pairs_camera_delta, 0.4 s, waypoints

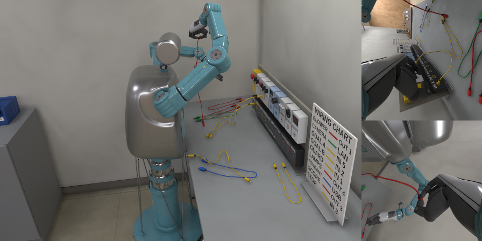R 100 -439 1750, 27 37 89, -95 -6 32, 2, tips 17 34 107, 19 57 108, 7 45 63. L 260 -256 2051, 73 58 36, -9 -43 90, 12, tips 18 -28 106, 18 -66 107, 6 -44 74. Base. Camera 921, -9 -89 -44

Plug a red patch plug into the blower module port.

R: position x=-2 y=-10 z=-4 rotation rx=-0.1 ry=-1.2 rz=-0.6 grip=-2 thumb thumb_x=+1 thumb_y=+11 thumb_z=-5 index index_x=+2 index_y=-11 index_z=-7 middle middle_x=+0 middle_y=+0 middle_z=+0 | L: position x=+0 y=+1 z=+0 thumb thumb_x=+0 thumb_y=+0 thumb_z=+0 index index_x=+0 index_y=+0 index_z=+0 middle middle_x=+0 middle_y=-1 middle_z=-1
